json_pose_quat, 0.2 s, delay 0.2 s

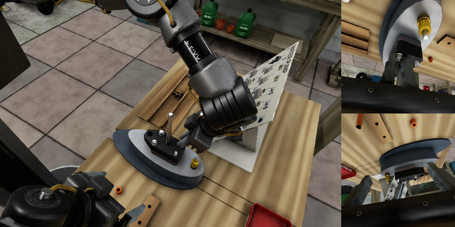R 465 -8 992, 17 56 -81, -96 29 0, 110. L 551 199 945, -47 1 -88, -2 -100 0, 12. Base. Camera 602 -128 1468, -18 61 -77, 94 34 5
{"right": {"position": [0.465, -0.008, 0.992], "rotation": [0.250, -0.566, 0.764, 0.183], "gripper": 0.110}, "left": {"position": [0.551, 0.199, 0.945], "rotation": [0.002, -0.970, 0.011, 0.242], "gripper": 0.012}, "base": [0.000, 0.000, 0.000]}

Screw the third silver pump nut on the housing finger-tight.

{"right": {"position": [0.466, -0.007, 0.992]}, "left": {"position": [0.551, 0.200, 0.943], "rotation": [0.042, -0.954, 0.173, 0.240], "gripper": 0.000}}
